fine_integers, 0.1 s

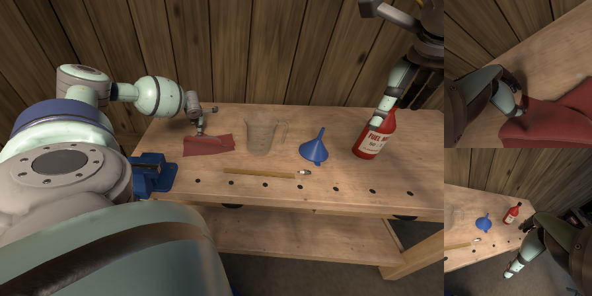R 524 101 367, 0 0 -100, 100 0 0, 96, tips 15 -12 123, 21 106 124, 4 106 125, -13 107 122. L 477 673 24, 0 1 -100, -54 -84 0, 39, tips 15 -19 124, 24 -73 126, 6 -74 125, -10 -40 66. Camera 103 64 555, 47 57 -68, 76 -65 -1
52359,10130,36667,22222,22193,-5,9600,1492,-1202,12307,2112,10563,12425,394,10632,12533,-1256,10667,12163,47716,67340,2415,-30128,8746,72,3935,1478,-1937,12399,2364,-7345,12559,637,-7398,12504,-977,-4013,6574

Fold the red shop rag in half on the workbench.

52359,10126,36643,22224,22196,-1,9600,1492,-1200,12307,2112,10562,12425,393,10631,12533,-1256,10666,12164,47761,67229,1330,-30139,8568,73,3950,1500,-1953,12445,2360,-7328,12557,618,-7355,12560,-977,-3993,6579
